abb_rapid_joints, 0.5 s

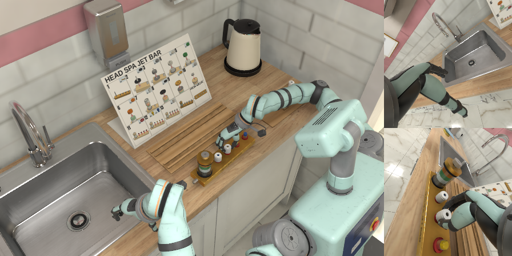R joints 88 49 -57 112 99 -80 47, 481 -5 55, -1 -1 -100, 53 85 -1, 19, tips 13 23 104, 20 55 105, 5 55 105. L joints 133 125 -76 114 136 -125 83, 355 478 272, 0 1 -100, -91 -42 -1, 81, tips 13 10 103, 18 -89 104, 3 -90 105. Torso joints 178. Base. Camera -88 690 1118, 50 -46 -73, -68 -73 -1
T_ROB_R: MoveAbsJ [87.6,49.1,-57.2,112.4,99.3,-79.7,47.1], vmax, fine, tool0;
T_ROB_R: g_MoveTo 19.2;
T_ROB_R: Set_thumb [12.6,23.1,103.9];
T_ROB_R: Set_index [19.9,54.5,105.0];
T_ROB_R: Set_middle [5.2,55.2,104.6];
T_ROB_L: MoveAbsJ [132.6,124.8,-76.5,114.4,136.4,-125.1,83.3], vmax, fine, tool0;
T_ROB_L: g_MoveTo 80.6;
T_ROB_L: Set_thumb [12.7,10.3,103.3];
T_ROB_L: Set_index [17.8,-89.0,104.3];
T_ROB_L: Set_middle [3.4,-89.5,105.2];
Set_torso [178.4];
Set_base [0.0,0.0,0.0];

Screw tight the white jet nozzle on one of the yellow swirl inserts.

T_ROB_R: MoveAbsJ [109.7,41.5,-79.4,115.0,100.2,-109.2,138.1], vmax, fine, tool0;
T_ROB_R: g_MoveTo 3.8;
T_ROB_R: Set_thumb [13.6,37.0,99.9];
T_ROB_R: Set_index [18.9,47.9,102.9];
T_ROB_R: Set_middle [5.0,48.5,102.7];
T_ROB_L: MoveAbsJ [132.6,124.7,-76.5,114.4,136.4,-125.1,83.3], vmax, fine, tool0;
Set_base [0.1,0.0,0.0];
